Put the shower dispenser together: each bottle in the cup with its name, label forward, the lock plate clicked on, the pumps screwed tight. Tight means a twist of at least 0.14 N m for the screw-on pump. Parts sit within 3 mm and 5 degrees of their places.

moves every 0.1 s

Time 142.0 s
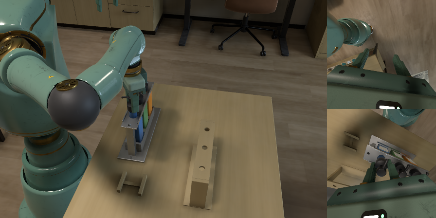C541 R477651430500600498450502587031e458591357 L445623547493599507570500572068e396555591

hold
R500502500
R501504499
R500506499
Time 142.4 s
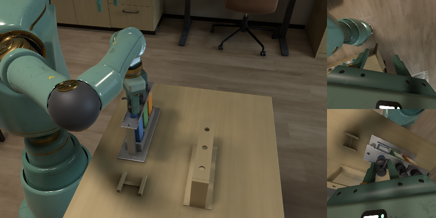C541 R478652430500600498450502587031e458591357 L445623547493599507570500572068e396555591

R500506499
R500507499e500498501
R500506500e501499502
R499504500
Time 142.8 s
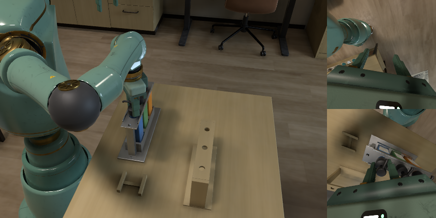C541 R478655430500600497450502587031e458591357 L445623547493599507570500572068e396555591

R499502500500502499500
R499502500500512500500
R499502500500525500500
R499501499500539500500
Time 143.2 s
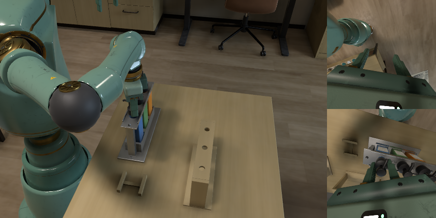C541 R478655429500600497473503596031e458592357 L445623547493599507570500572068e396555591

R499501499500549500500
R499501499500554500500
R499500499500556500500
R499500500500556500500e500503500
